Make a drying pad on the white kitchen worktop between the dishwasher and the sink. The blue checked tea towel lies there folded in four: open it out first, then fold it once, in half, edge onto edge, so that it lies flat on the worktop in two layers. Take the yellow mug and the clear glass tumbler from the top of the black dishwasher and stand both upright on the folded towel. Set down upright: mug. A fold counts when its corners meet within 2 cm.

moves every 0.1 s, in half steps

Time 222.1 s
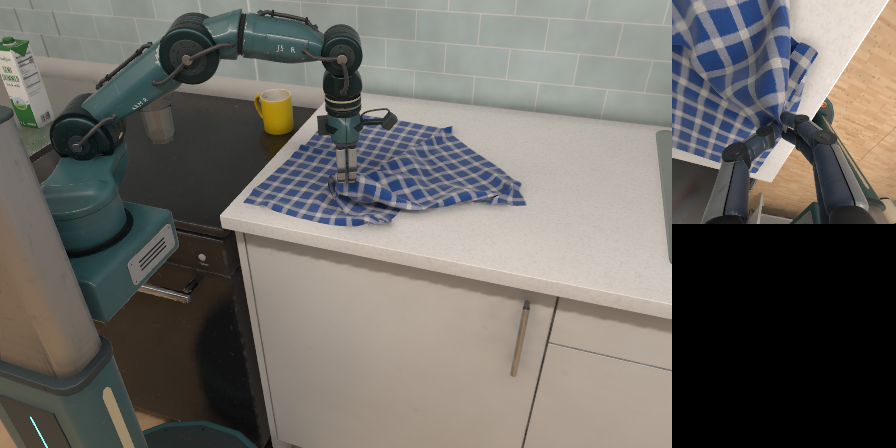C536 R500634483500600499512499401000t500492623i510503624m490503623e442575482

R564430477500470500500
R568436472502468499500
R571446468503468501500
R569454467500468500500
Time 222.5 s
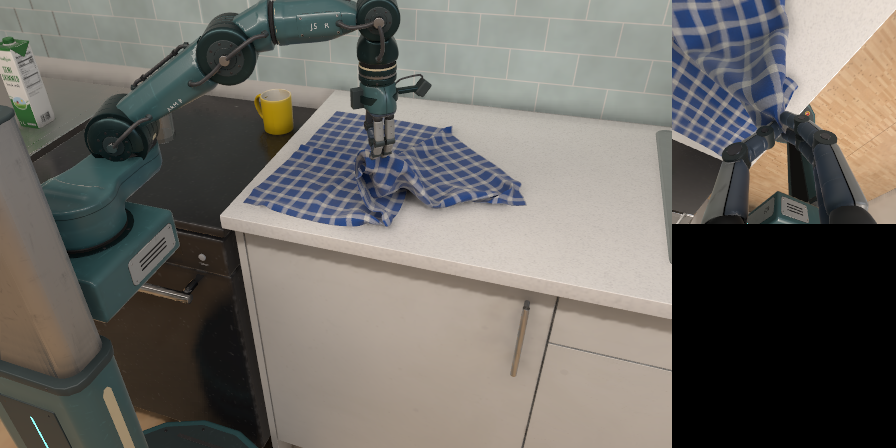C536 R512621479500600499532499405000t500492623i510503624m490503623e458575478

R559466471500474500500
R545478478502480499500
R523488487502488499500
hold
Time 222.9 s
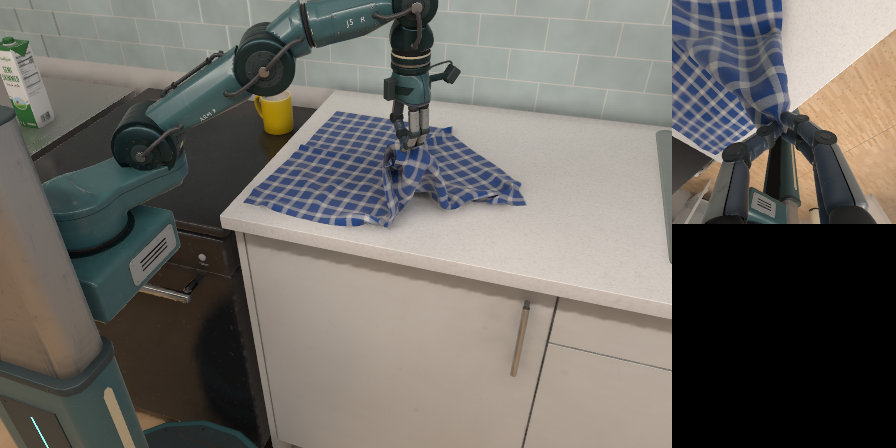C536 R524615473500600500548500412000t500492623i510503624m490503623e470577472

hold
hold
hold
hold
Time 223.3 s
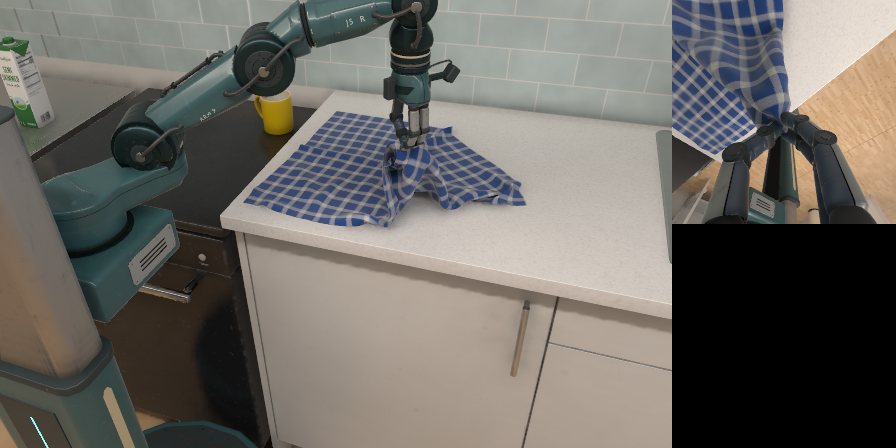C536 R524615473500600500549500413000t500492623i510503624m490503623e470577472

hold
hold
R516502485499494498500
R536506471500488496500
